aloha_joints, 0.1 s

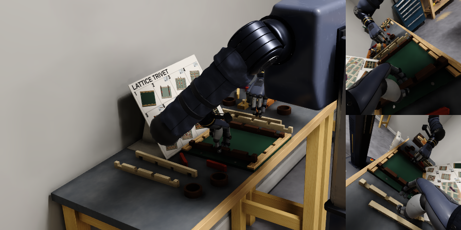R joints 19 36 -8 71 73 -97 -101, 453 -353 62, 0 0 -100, -14 99 0, 25, tips 15 26 124, 23 67 125, 7 67 125, -10 40 66, -21 39 60. L joints 41 23 -79 90 60 -45 -22, 407 -49 39, -2 -2 -100, -13 99 -2, 14, tips 15 -32 124, 24 -61 125, 7 -60 125, -10 -43 56, -22 -42 51. Torso joints 885. Base. Camera -624 1194 866, 66 -64 -39, -72 -70 -6
[0.722, 0.395, -1.379, 1.577, 1.052, -0.794, -0.388, 0.14, 0.015, -0.032, 0.124, 0.024, -0.061, 0.125, 0.007, -0.060, 0.125, -0.010, -0.043, 0.056, -0.022, -0.042, 0.051, 0.329, 0.627, -0.134, 1.247, 1.267, -1.699, -1.760, 0.26, 0.015, 0.026, 0.124, 0.023, 0.067, 0.125, 0.007, 0.067, 0.125, -0.010, 0.040, 0.066, -0.021, 0.039, 0.060, 0.885, 0.000, 0.000, 0.000]

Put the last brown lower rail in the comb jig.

[0.722, 0.396, -1.379, 1.577, 1.051, -0.794, -0.388, 0.00, 0.016, -0.046, 0.120, 0.023, -0.056, 0.124, 0.006, -0.053, 0.122, -0.010, -0.043, 0.056, -0.022, -0.042, 0.051, 0.329, 0.627, -0.134, 1.247, 1.267, -1.699, -1.760, 0.26, 0.015, 0.027, 0.124, 0.023, 0.067, 0.125, 0.007, 0.067, 0.125, -0.010, 0.040, 0.066, -0.021, 0.039, 0.060, 0.885, 0.000, 0.000, 0.000]
